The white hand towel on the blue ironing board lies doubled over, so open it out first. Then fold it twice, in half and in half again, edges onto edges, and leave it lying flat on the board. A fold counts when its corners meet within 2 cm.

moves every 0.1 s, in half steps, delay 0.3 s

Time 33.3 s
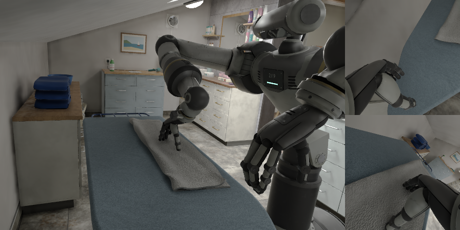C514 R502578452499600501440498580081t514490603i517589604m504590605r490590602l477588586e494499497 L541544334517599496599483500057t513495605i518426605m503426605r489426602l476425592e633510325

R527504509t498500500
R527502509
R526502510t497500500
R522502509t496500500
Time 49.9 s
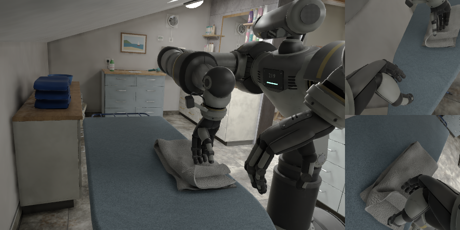C514 R523567398513590458472544585068t512499605i518579606m503579605r490580602l477578591e498509468 L541544333516599501593486467038t512486604i518435605m503436605r489435602l477433592e632511324

R503506490496506513500
R504504487498504508500
R507502483
R512500481
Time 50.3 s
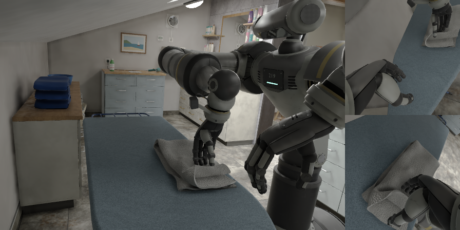C514 R524569397504590456472543586068t512499605i518579606m503579605r490580602l477578591e500509465 L541544333516599501593486467038t512486604i518435605m503436605r489435602l477433592e632511324

R517496480
R519492479
R522490478e514506477
R524490476e514520475
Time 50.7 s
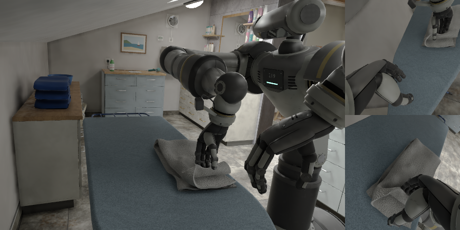C514 R526569393502589455473543586068t512499605i518579606m503579605r490580602l477578591e501509461 L541544333516599501593486467038t512486604i518435605m503436605r489435602l477433592e632511324

R527492475e516518471
R529498474
R528502471
R528502471
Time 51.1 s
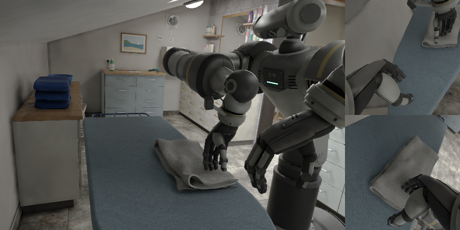C514 R531567388502590455473543586068t512499605i518579606m503579605r490580602l477578591e505512455 L541544333516599501593486467038t512486604i518435605m503436605r489435602l477433592e632511324

R526502473
R521496473503498499500
R517488474
R512474481503498499500e514476482
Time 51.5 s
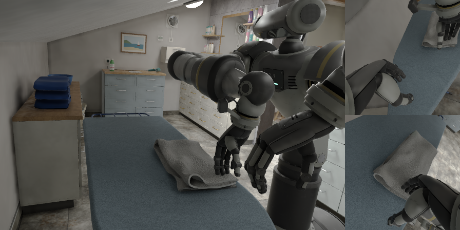C514 R537567382502589455473543586068t512499605i518579606m503579605r490580602l477578591e509512448 L541544333516599501593486467038t512486604i518435605m503436605r489435602l477433592e632511324

R507460492501496498500e506466494
R502446501496492492500e494468511
R500436513495488490500e486458525
R496436532495484490500e476438541
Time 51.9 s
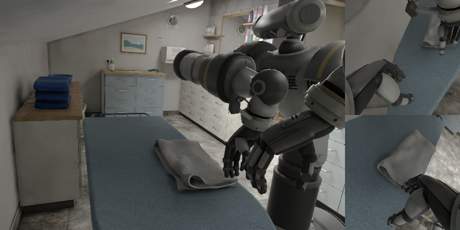C514 R540563377503590457472542586068t512499605i518579606m503579605r490580602l477578591e512508444 L541545333516599501593486467038t512486604i518435605m503436605r489435602l477433592e632511324

R495442549496484492500e473436552
R492450556499488496500e478436556
R492456558501490498500e485444554
R494464553501492503500
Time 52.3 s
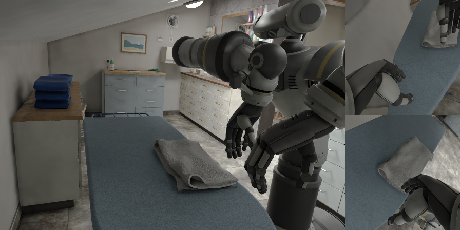C514 R540550382513588455466547582068t512499605i518579606m503579605r490580602l477578591e508496452 L541545332516599502593486467038t512486604i518435605m503436605r489435602l477433592e632511324

R492474544
R495486523502498501500
hold
hold
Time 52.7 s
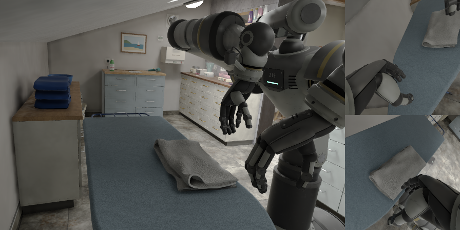C514 R539541394516588456461547579068t512499605i518579606m503579605r490580602l477578591e505488463 L541544333515599501593486467038t512486604i518435605m503436605r489435602l477433592e632511324

R500500500
hold
hold
hold
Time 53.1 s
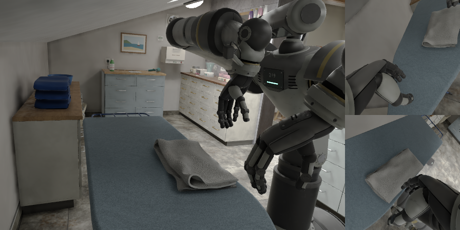C514 R539539396516588456460546579068t512499605i518579606m503579605r490580602l477578591e504487463 L541544333516599501593486467038t512486604i518435605m503436605r489435602l477433592e632511324

hold
hold
hold
hold
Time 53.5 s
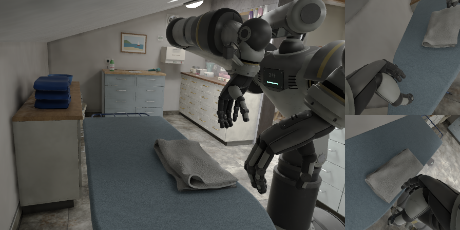C514 R539540396516589456460546579068t512499605i518579606m503579605r490580602l477578591e504487463 L541544333516599501593486467038t512486604i518435605m503436605r489435602l477433592e632511324

hold
hold
hold
hold
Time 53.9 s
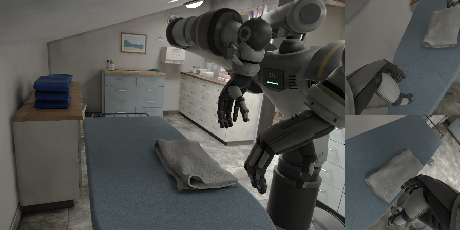C514 R538540396516589456460546579068t512499605i518579606m503579605r490580602l477578591e504487463 L541544333516599501593486467038t512486604i518435605m503436605r489435602l477433592e632511324

done
